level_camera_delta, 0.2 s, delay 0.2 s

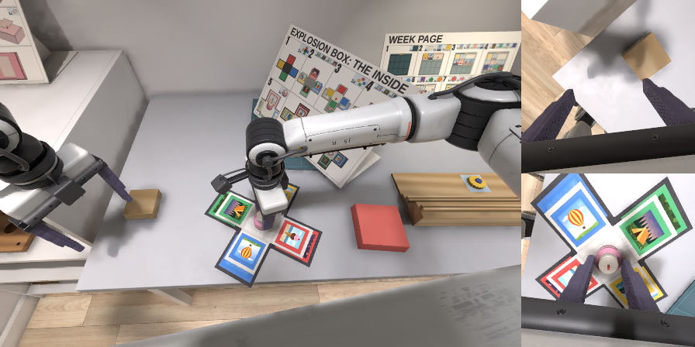R 8 518 250, 0 100 0, -30 0 95, 45. L -333 444 205, 0 100 0, 47 0 88, 114. Base. Head -10 54. Camera 562, 0 81 59, 100 0 0

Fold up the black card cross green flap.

R500482500500500500460 L541504519 B500500500 E500500
